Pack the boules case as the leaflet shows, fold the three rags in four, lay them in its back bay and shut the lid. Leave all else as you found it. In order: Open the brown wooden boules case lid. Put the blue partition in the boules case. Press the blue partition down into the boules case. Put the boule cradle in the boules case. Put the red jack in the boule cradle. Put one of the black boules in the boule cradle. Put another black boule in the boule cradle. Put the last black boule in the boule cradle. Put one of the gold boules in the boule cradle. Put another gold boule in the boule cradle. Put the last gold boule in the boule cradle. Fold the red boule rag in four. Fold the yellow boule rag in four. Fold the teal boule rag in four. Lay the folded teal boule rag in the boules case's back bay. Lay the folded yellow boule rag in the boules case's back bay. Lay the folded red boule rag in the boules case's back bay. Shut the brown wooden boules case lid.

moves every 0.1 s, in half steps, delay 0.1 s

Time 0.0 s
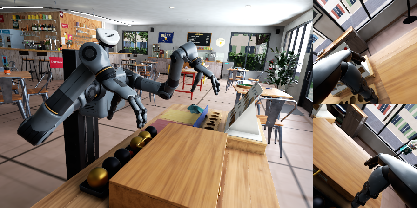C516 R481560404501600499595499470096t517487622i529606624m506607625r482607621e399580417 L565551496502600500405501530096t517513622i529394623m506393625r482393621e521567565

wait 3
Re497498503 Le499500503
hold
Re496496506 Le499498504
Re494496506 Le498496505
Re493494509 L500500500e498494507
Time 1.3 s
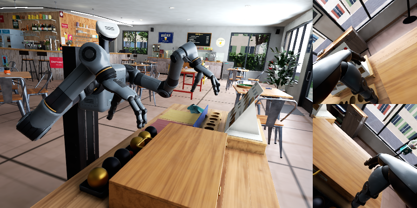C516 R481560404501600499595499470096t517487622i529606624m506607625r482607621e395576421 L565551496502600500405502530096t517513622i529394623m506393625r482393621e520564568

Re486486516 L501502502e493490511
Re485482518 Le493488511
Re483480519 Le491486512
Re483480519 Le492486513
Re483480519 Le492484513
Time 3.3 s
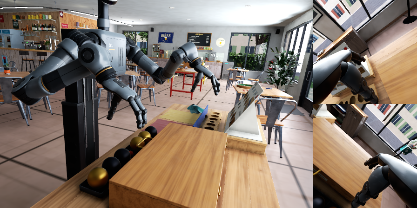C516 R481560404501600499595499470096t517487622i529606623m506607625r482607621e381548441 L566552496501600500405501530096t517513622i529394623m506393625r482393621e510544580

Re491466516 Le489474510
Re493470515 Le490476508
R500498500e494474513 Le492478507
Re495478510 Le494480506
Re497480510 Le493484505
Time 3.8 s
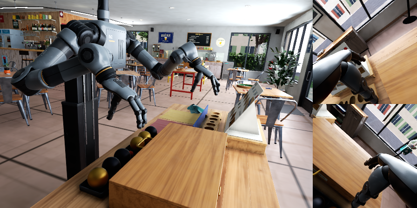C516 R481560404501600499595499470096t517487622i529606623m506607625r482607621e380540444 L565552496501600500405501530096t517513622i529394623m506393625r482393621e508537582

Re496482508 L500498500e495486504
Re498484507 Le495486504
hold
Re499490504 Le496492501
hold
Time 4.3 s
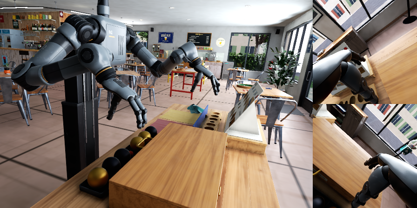C516 R481560404501600499595499470096t517487622i529606623m506607625r482607621e379537446 L565552496501600500405501530096t517513622i529394623m506393625r482393621e507534583

hold
hold
hold
R502502510t500501500r500498500 L505502515t500499500i500501500m500501500r500501500
R503508520499502498500t500507502i500496501m500498500r501494500 L510508533t500498501i500502501m500503500r500503500
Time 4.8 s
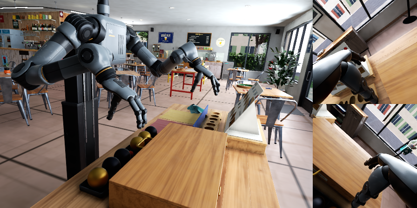C516 R481560404501600499595499470096t517488622i529606623m506607625r482606621e379536446 L566552497502600500405501530096t517512622i529395624m506393625r482393621e506534584

R506516534t500501501i500498501r500498500 L513516555500502500500t500495501i500503501m500502500r500503500
R508520546499502498500t500505501i499494501m500493500r500495500 L517524570t500496501i500504501m500502500r500502500
R509522550499502496500t500507500i499494500m500495500r500495500 L520526580500502500500m500504500r500503500
R512524551499504496500t500508501i499492500m500493500r501493500 L522524584500504500500t500496501i500503500m500503500
R513526553499504496500t500509501m500495500 L522522584i500503500m500505500r500505500e482502568
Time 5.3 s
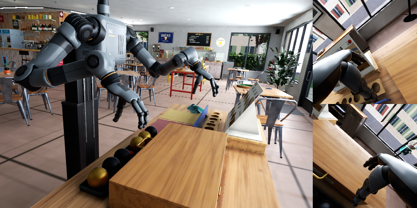C516 R483566415503600498595496468086t517496623i528596625m506600625r483598621e377540453 L570558515502600500405502532092t517507623i528400625m506398625r482398621e502538598

R512526555i500495500m500493500r501494500 L523522581500502500500t500492501i500503500m500501500r501506500
R510526556499502498500i499495500m500490500 L522524579500502500500t500498500m500502500r500502500
R509526554499504496500t500504498i499492500m500488500r501494500 L522528579500504500500t500497500i500505500m500505500r500505500
R509526554t500507499i499495500m500489500r501490500 L522528579t500498499
R510526556499502496500t500509499i499493500m500494500r501488500 L524526583500502500500i500504500m500505500r500505500
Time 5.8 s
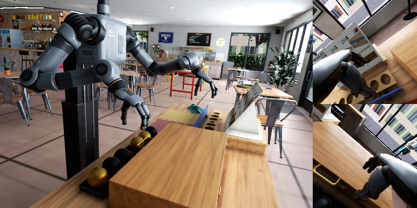C516 R486573430506600496593493465063t517506624i527587625m506585625r484588621e376543463 L576565536502600500406502535079t517501624i528406625m506404624r483406621e496538614

R510528556499502496500t500510500m500495500r501489500 L522526585500502500500t499496500i500504500m500505500r500504500
R510528556499504496500t500510500i499493500m500493500r500495500 L520524584500502500500t500495500i500502500m500502500r500505500
R511528554t500509500i499490500m500495500r500495500 L517524583500502500500t500482500i499509500m500505500r500505500
R509530550499502498500t500504500i499488500m500494500r501492500 L516524579500504500500t500496500i500504500
R509532548499502496500t500507500i499489500m500495500r500495500 L518524581t500499500i500504500m500505500r500504500
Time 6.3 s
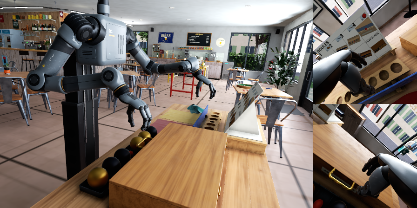C516 R489580444508600495592490463039t517519624i526574625m506576625r485575621e376546474 L582571559502600499407502537059t517488624i527414625m506410624r484412621e490536626

R508534546499504496500t500505500i500495500m500495500r500495500 L521524582502502499500t500501500i500503500m500505500r500505500
R507538538t500503500i500495500m500495500r500495500 L521524582502502499500m500505500
R506542528t500503500m500495500r500495500 L518524579500502500500t500497500i500504500m500505500r500504500e486480533
R502542516t500504500m500495500r500496500 L516522567500502500500i500501500m500501500
R501538508m500496500r500497500 L513518555500502500500t500488499i499507500m500503500r500502500
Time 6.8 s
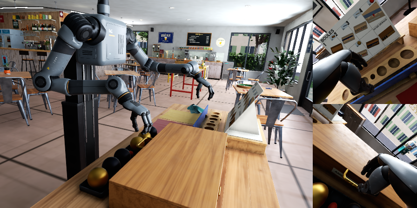C516 R491590453510599494591489461025t517525624i525566625m506568625r486567621e376547482 L587578579502600500408501539054t517488624i527418625m506417625r484418621e486532634

R501528504t500506499i500496499 L510512539t500501500i500501500m500501500
R503518503t501513497i499492498m500496499 L505508526t500491499i499507499m500505499r500501500
Rt500501500i500499500m500499500 L502504512t500504500i500499500m500502500
Rt499497501i500503501 L501500504i500498500
hold
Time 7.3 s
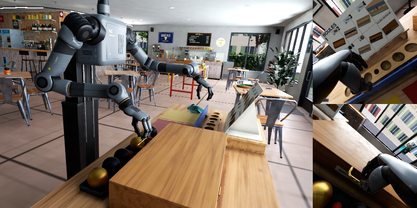C516 R492595454510599494591488461016t517531623i525563624m506564624r486565621e377548484 L588580585502600500408502540047t517485623i526422625m506420624r484419621e485530636

hold
R500504500t500499500
R501508502
R501514502
R500518500
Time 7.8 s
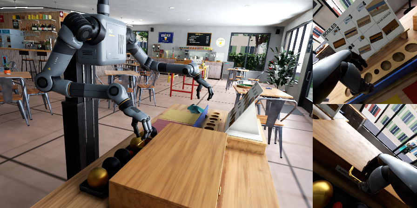C516 R491597454510599494591489461019t517529623i525565625m506565625r486565621e377548484 L588580585502600500408502540050t517486623i527420625m506420625r484419621e485530636

R500520500
R498520501
R498518501
R500516500
R502512499
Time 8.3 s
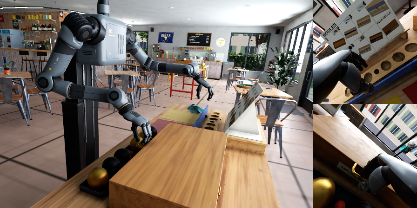C516 R491602454510599494591489461019t517529623i525565625m506565625r486565621e378548485 L588580585502600500408502540050t517486623i527420625m506420625r484419621e485530636

R503506501
hold
R502506499m500502501
hold
Rm500503501
Rt500503500i500497500m500499501r500497500
Rt500505500i500495500m500496501r500495500
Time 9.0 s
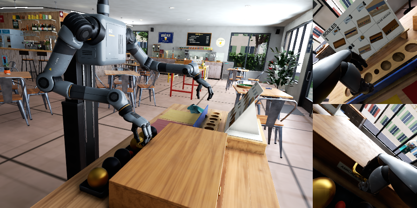C516 R492602454511599494591488461018t517529623i525564625m506562624r486564621e378548485 L588580585502600500408502540050t517486623i527420625m506420625r484419621e485530636

Ri499494500r500494500
Rt500504500i499494500r501494500
Rt500504500i499494500m500501500r501494500
Rt500504500i499494500r500500499
Rt500504500i500499499
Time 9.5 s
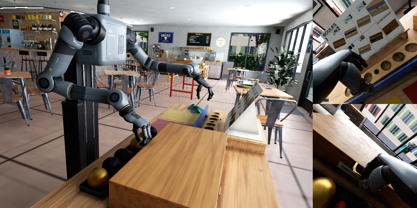C516 R492602454510599494591488461006t517535624i524557626m506559625r486559622e378548485 L588580585502600500408502540050t517486623i527420625m506420625r484419621e485530636

Rt501505498i500494497m500497499r500497499
Rt501511496i499490496m500495498r500497499
Rt502516493i499487495m500493497
Rt502516494r500496499
Rm500495498r500497499
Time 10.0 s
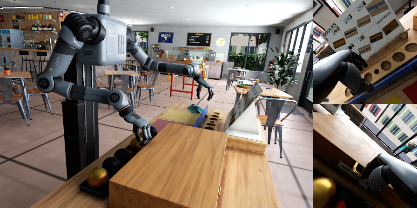C516 R492603454510599494592489461003t517537623i524556625m506557624r486559621e378548485 L589580585502600500408501540050t517486623i527420625m506420625r484419621e485530636

R498496501
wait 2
R498488501
R498478501503500501500
R500468500503500503500
R500458500501500504500
R504444501502500506500
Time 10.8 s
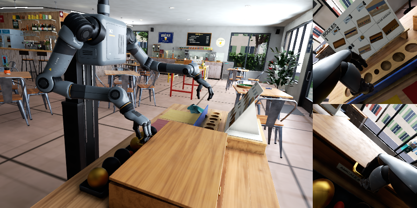C516 R492597454508600495592491461003t517538623i524556625m506557624r486559621e378548483 L589580585502600500408501540050t517486623i527420625m506420625r484419621e485530636

R510436498503500508500
R511432496503500508500
R511432496503500508500
R515434495502500506500
R518432496501500504500
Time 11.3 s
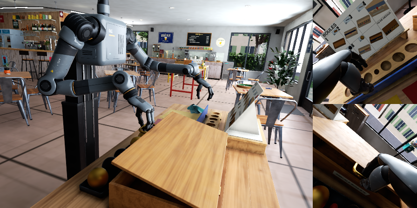C516 R495581453501600498592498461002t517538623i524555625m506557624r486559621e385552477 L589580585502600500408501540050t517486623i527420625m506420625r484419621e485530636

R517432494
R516436492
R518438491
R520438491
R524438489
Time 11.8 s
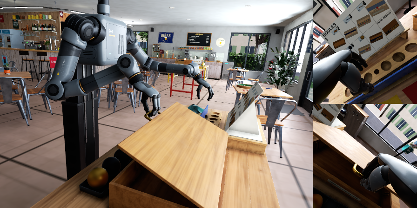C516 R501565451500600498592499462001t517539622i524556625m506557624r486559621e397555471 L589580585501600500408501540050t517486623i527420625m506420625r484419621e485530636

R528438490
R530440489
R530442489499502498500
R530444489497502492500
R533446490496500489500
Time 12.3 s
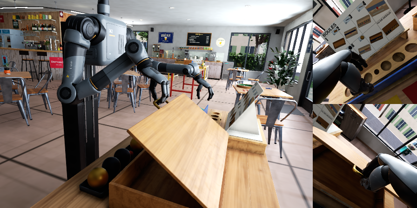C516 R509551447502600498592497461000t517540622i524556625m506557624r486559621e414556464 L589580585501600500408501540050t517486623i527420625m506420625r484419621e485530636

R535448490495500487500
R539450490495500487500
R540450488493500488500t502512496i499488496m500495498r500496499
R541448485493500486500
R541448485495500485500
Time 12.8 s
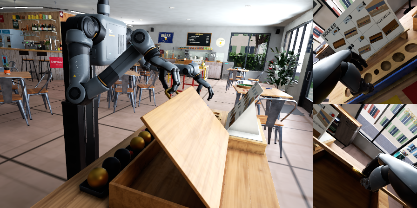C516 R520539443513599493591486462000t517540622i524555625m506556624r486559621e425555459 L589580585502600500408501540050t517486623i527420625m506420625r484419621e485530636

R540450488495500487500
R542450487493500486500r500495498
R545450488493500486500
R546452487495502485500
R548456487495502485500
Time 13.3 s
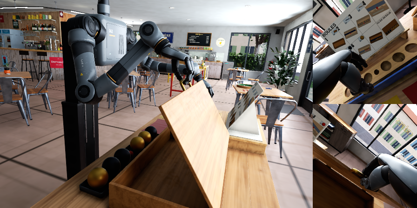C516 R533529438523597490589475462000t517541622i524555625m506555624r486558621e436551456 L589580585501600500408501540050t517486623i527420625m506420625r484419621e485530636

R546458486493500486500
R546458486493500486500
R548460485495500485500
R548458485495500485500
R546460486493500486500
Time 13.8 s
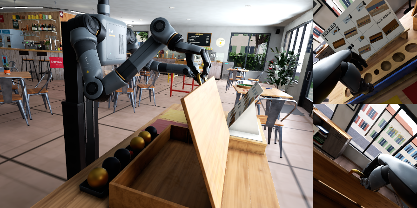C516 R547523432532594486586465463000t517540622i524554625m506555624r486557621e445547453 L589580585501600500408501540050t517486623i527420625m506420625r484419621e485530636

R545462484493500486500
R538466486493500488500
R531470491496500489500
R521474494497500491500
R513478495497500492500t503515494i499491496m500498499r500498499
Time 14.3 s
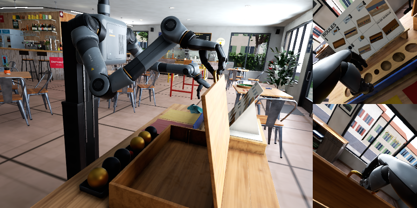C516 R557519428538591483584458465000t516537623i524554625m506555624r487557621e451544451 L589580585501600500408501540050t517486623i527420625m506420625r484419621e485530636

R506482500
R499484503
hold
hold
R501486502499500496500
R512484498498500494500
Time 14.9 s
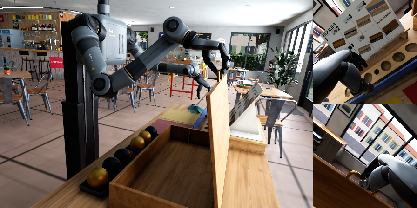C516 R560518427541590482583456465001t517536623i524553624m506555624r487556620e451543451 L589580585501600500408501540050t517486623i527420625m506420625r484419621e485530636

R524484491497500492500
R536482487495500493500t502518494i499492497r500499500
R541484485495500491500
R541486485497500491500
R539486486497500491500
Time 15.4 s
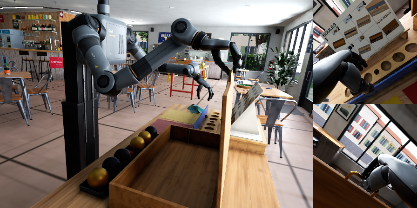C516 R570517422546586480580450466002t516536624i524554625m506555624r487557621e457540451 L589580585501600500408501540050t517486623i527420625m506420625r484419621e485530636

R539488486497500491500
R539492486497500491500
R539494484497500491500
R536496487495500491500
R528496490495500493500
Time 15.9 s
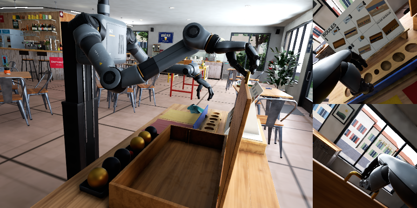C516 R582517418552582477576443468003t516535624i524554625m506555624r487556621e462536451 L589580585502600500408501540050t517486623i527420625m506420625r484419621e485530636

R519496493498500494500
R511494496t503519492
hold
R498492501499500498500
hold
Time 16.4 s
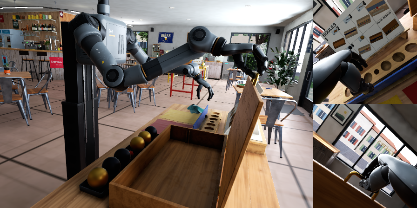C516 R586518416554581476574441469003t516535623i524554625m506555624r487556621e464535451 L589580585501600500408501540050t517486623i527420625m506420625r484419621e485530636

hold
R500500500t502514496i500494497m500499499
R504504499501500502500t501505499i500498499r500499500
R506506498501500504500t500499500i500501500m500501500r500501500
R508508497501500504500
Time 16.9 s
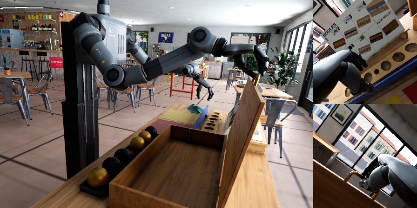C516 R587518416554581476575441468004t516535623i524554625m506556624r487556621e465534451 L588580585502600500408502540050t517486623i527420625m506420625r484419621e485530636

R508510497501500504500t500499499i500501500m500502500r500502500
R506512498501500504500m500501500r500501500
R506512498501500504500t500496500i500504500m500504500r500504500
R506510498503500503500i501507500m500504501r500504500
R508508497t500491501i501511500m500509501r499509500
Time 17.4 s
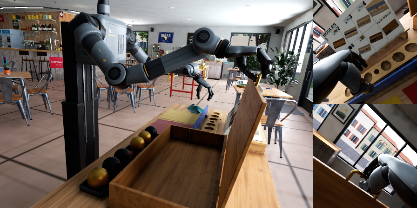C516 R589521415551583478576444468011t516531623i525558624m506560624r486560621e466532451 L588580585502600500408502540050t517486623i527420625m506420625r484419621e485530636

R509508495501500504500t500496500i501505500m500504500r500504500
R509508495t500491501i501507500m500507500r499507500
R507510495501500504500t500484501i501510500m500511500r499510500
Rt500479501i501512500m500512500r499511500
R501510497t500477500
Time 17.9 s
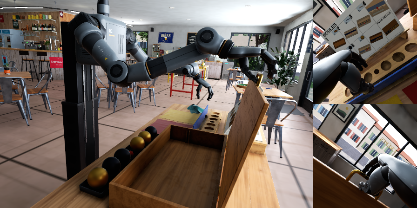C516 R590521414550584479577446467030t517527622i526573625m506574625r485574621e468530451 L588580585502600500408502540050t517486623i527420625m506420625r484419621e485530636

Rt500476500
Rt500476500
R500514500t500476501
R496508499
R490500502t500484502i500501500m500501500r500501500
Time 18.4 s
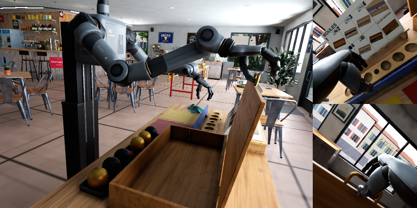C516 R590519414550584479577446467043t517518622i526577624m506577624r485577621e469530451 L588580585502600500408502540050t517486623i527420625m506420625r484419621e485530636

R483488506t500493501
R476476511t500497501i500502500m500502500r500503500
R465460515t500498500i500501500r500502500
R454450519i500504500m500504500r500504500
R436460517501500504500
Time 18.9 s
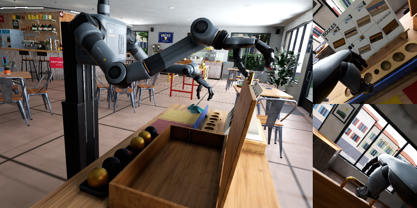C516 R583512418549584479578446467051t517512623i527579624m506580624r484580621e466532450 L589580585502600500408501540050t517486623i527420625m506420625r484419621e485530636

R421476511503500509500t500499500i500503500m500503500r500503500
R411490507505500513500t500498500i500503500m500503500r500503500
R409498501505500513500
R409510490505498513500t500497500i500503500m500503500r500503500
R412520479505498513500
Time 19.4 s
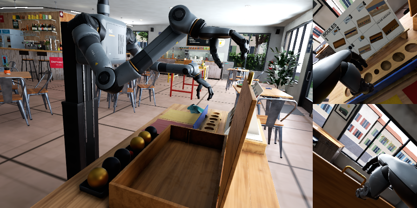C516 R560509419542589482582455466058t517510623i527584625m506584624r484584621e455538447 L588580585502600500408501540050t517486623i527420625m506420625r484419621e485530636

R419530463505496513500
R425538451505494513500t500499500i500501500m500501500r500501500
R428542447502494512500t500499500
R428540449502494512500t500499500i500501500m500501500r500501500
R429536451504494511500
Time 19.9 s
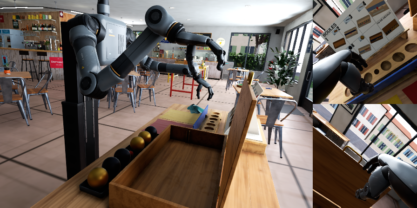C516 R539519407533593486588465469062t517508624i527586625m506586624r484586621e440543443 L588580585502600500408502540050t517486623i527420625m506420625r484419621e485530636

R430536449504492511500t500499500i500501500m500501500r500501500
R433538445502492510500
R434540441502494510500t500499500i500501500m500501500r500501500
R435542445504496511500
R437542448504494511500t500499500i500501500m500501500r500501500
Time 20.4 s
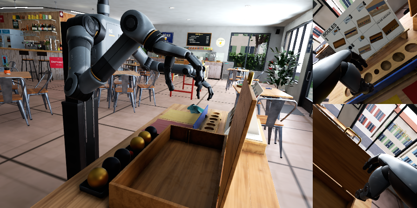C516 R521530393524597490593474473064t517507624i527587625m506587624r484587621e428544440 L588580585502600500408502540050t517486623i527420625m506420625r484419621e485530636

R435542449502494510500
R432542448502494510500t500499500i500501500m500501500r500501500
R430540447503494509500t500499500
R430536447503494509500t500499500i500501500m500501500r500501500
R430536449502494512500t500499500
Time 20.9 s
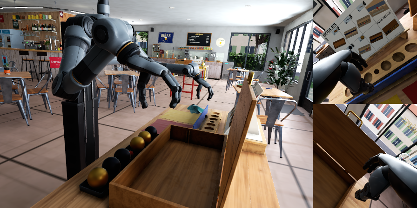C516 R502541379516598494596483479066t517506624i527588625m506588624r484588621e417543438 L588580585502600500408502540050t517486623i527420625m506420625r484419621e485530636

R428540449502494512500t500499500i500501500m500501500r500501500
R430540449502494510500t500499500
R430538447502494510500t500499500i500501500m500501500r500501500
R430534449503494509500
R432532454503494509500t500499500i500501500m500501500
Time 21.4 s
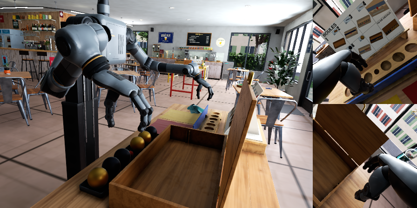C516 R483551366507600497598492484068t516505624i527589625m506589624r484589621e409540434 L588580585502600500408502540050t517486623i527420625m506420625r484419621e485530636

R444532463502496510500
R460528472501496508500
R471520479
R480514486501498502500
R489506493
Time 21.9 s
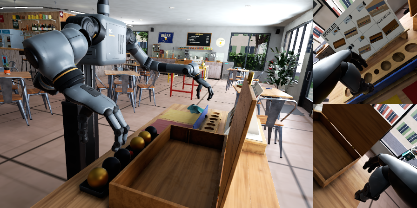C516 R472558358502600499599498488069t516504624i527589625m506590624r484590621e407537432 L588580585502600500408502540050t517486623i527420625m506420625r484419621e485530636

hold
hold
hold
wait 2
Re504508499 Le501504502
Re503512497 Le501508504
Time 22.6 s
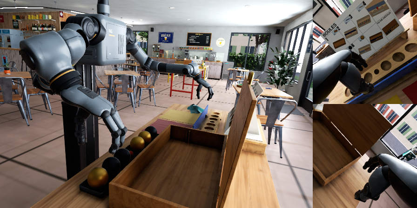C516 R472558358502600499599498488069t516504624i527589625m506590624r484590621e407537432 L588580585502600500408502540050t517486623i527420625m506420625r484419621e485531636

Re502512495 L500498500e502512506
Re502512493 Le501512504
R500498500e502516493 Le502514506
R500498500e502518493 Le504518505
Re503520490 Le504520505
